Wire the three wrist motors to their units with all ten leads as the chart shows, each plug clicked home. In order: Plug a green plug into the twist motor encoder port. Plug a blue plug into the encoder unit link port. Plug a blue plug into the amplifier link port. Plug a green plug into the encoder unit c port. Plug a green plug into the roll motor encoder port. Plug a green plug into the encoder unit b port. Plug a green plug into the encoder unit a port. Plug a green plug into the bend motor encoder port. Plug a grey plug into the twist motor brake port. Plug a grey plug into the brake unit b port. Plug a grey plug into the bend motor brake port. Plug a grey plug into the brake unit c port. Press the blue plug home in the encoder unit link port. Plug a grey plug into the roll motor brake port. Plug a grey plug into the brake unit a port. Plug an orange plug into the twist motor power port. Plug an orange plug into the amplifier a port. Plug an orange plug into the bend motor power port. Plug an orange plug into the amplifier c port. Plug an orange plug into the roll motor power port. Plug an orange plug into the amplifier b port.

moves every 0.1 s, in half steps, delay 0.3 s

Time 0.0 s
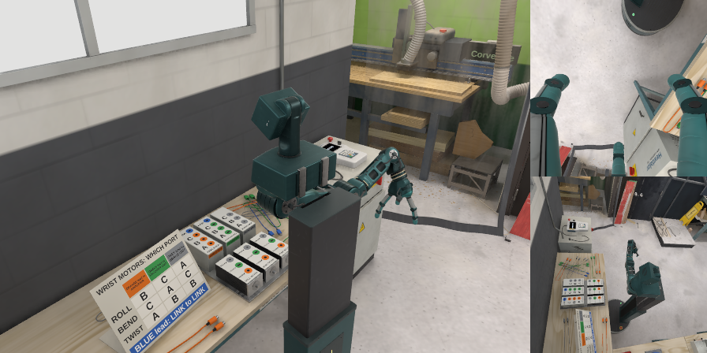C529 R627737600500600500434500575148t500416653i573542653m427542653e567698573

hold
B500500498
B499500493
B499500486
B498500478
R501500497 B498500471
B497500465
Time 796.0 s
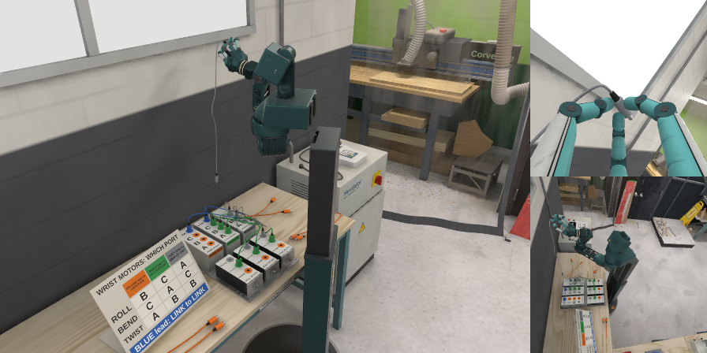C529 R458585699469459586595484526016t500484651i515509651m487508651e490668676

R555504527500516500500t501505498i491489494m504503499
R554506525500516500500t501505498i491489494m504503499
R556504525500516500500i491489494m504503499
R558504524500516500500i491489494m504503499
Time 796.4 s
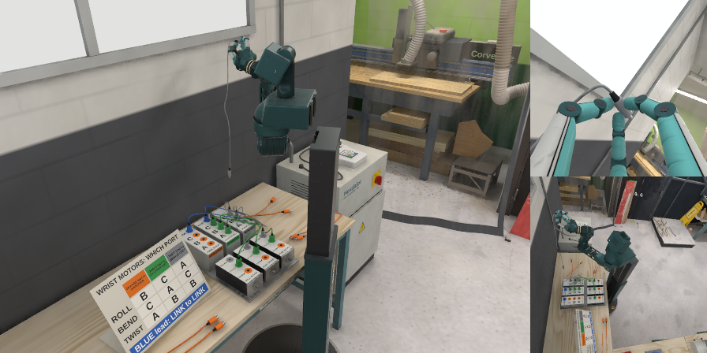C529 R470586706480459589598484515016t500483651i515509651m487508650e498670676

R558504524500516500500i492489494m504503499
R547502519500512500500i492489494m504503499
R531502513500508500500i491489494m504503499
R516500506t501506498i492489495m504503500
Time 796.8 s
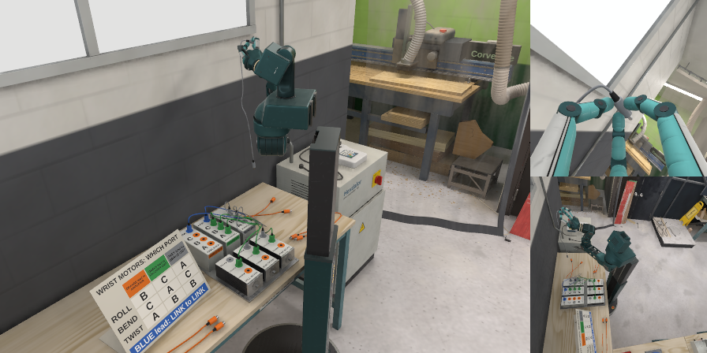C529 R482587712490459591599484504016t500483651i515509651m487508650e506672676

R503500503500502500500t501506498i492489495m504503500
Ri491489494m504503499
Rt501505497i491489494m504503499
Rt501505497i491489494m504503499
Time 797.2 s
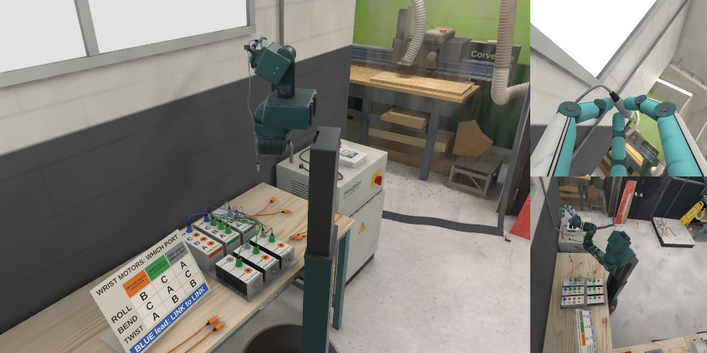C529 R490588715496459591599484497016t500483651i515509651m487508650e511673675

Rt501505497i491489494m504503499 B498500500
Ri491489494m504503499 B491500500
Ri492489494m504503499 B478500500
Ri492489494m504503499 B463500500
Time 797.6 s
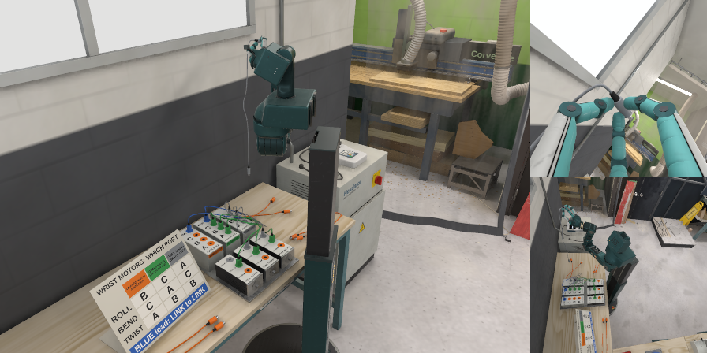C529 R490588716496459591599484497016t500483651i515509651m487508651e511673675

Ri491489494m504503499 B451500500
Ri492489494m504503499 B443500501
Ri492490494m504503499 B439500501
Ri492490494m504503499 B438500501
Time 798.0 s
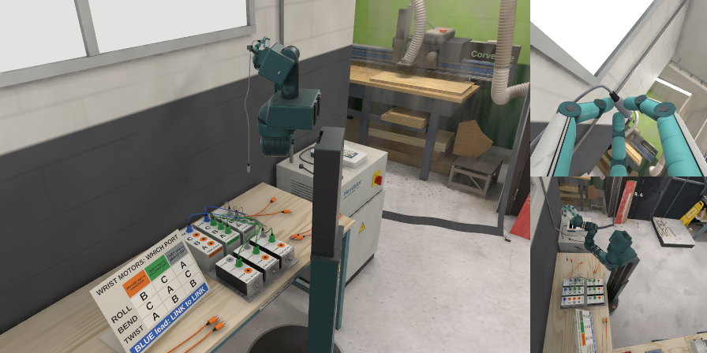C529 R495588714496459591598483497016t500483651i515509651m487508651e519673673

Ri492490495m504503500 B441500500
Ri492490495m504503500 B448500500
Ri492489494m504503499 B458500500
Rt501505498i491489494m504503499 B471500500
